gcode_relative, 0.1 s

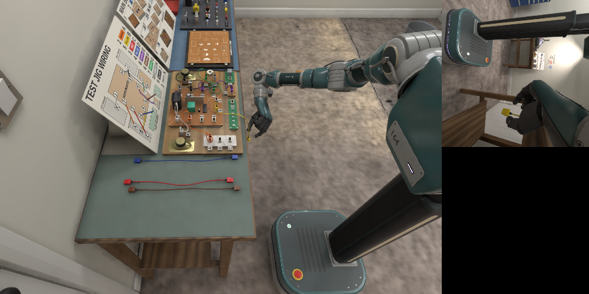R 330 -376 677, 56 50 -66, -63 78 6, 16, tips 15 25 125, 15 69 126, 6 43 74, -10 40 66, -22 39 59. Base. Camera 498 308 1550, -3 -57 -82, -100 3 1

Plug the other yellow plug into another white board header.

G91 G1 X1.7 Y1.2 Z-1.7 A-0.4 B0.2 C0.0 S16.5
